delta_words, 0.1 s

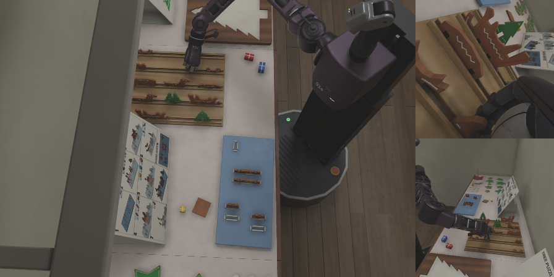R -60 1445 887, -28 96 0, -2 0 -100, 8, tips 13 29 105, 20 49 106, 5 50 105, -8 33 56, -18 33 50. Base. Camera 1485, 0 93 37, 100 0 0

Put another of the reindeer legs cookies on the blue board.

R close 5t500502500i500499499m500498500r500500499l500499500 B500500500
